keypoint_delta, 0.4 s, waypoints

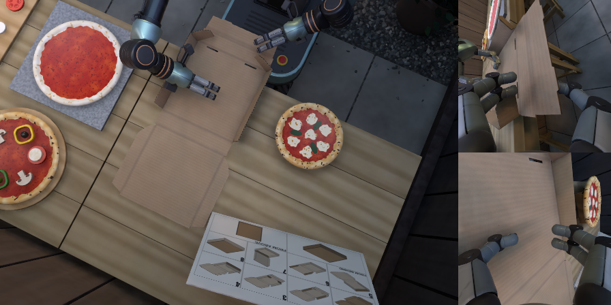R -60 1051 346, 68 72 -14, 59 -65 -48, 48, tips 0 -33 130, 12 33 132, -12 33 131. L 87 1078 489, -83 53 -18, 40 78 48, 50, tips 0 34 131, 12 -33 132, -12 -33 132. Base. Camera 1086, 0 99 16, 100 0 0

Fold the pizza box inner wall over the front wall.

R498513503500503501509489495t500491502i500500500m500500500 L494472490509510514502512499t500500500i500500500m500500500
